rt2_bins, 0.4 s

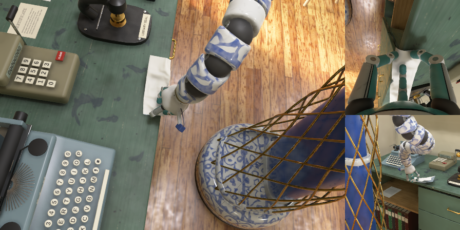R 553 27 790, 34 -9 -93, 91 -22 36, 32, tips 0 -19 147, 22 15 146, -23 14 146. Camera 575 457 1664, -6 -43 -90, -99 -11 12

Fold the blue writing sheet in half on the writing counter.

0 131 128 130 140 177 129 197 128 128 128 127 129 128 128 129 128
